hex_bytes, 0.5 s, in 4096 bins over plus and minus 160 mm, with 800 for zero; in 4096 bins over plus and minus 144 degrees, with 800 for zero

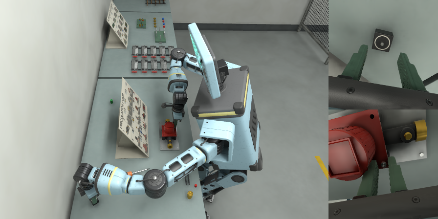R 115 1195 1075, -8 99 -8, -7 8 99, 17. L -300 1196 590, 0 100 0, 61 0 -79, 50. Base. Camera 1260, 3 70 71, 100 -4 0

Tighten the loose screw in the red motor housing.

7E68147CE8108265B9E328008008008008008008C4800800800
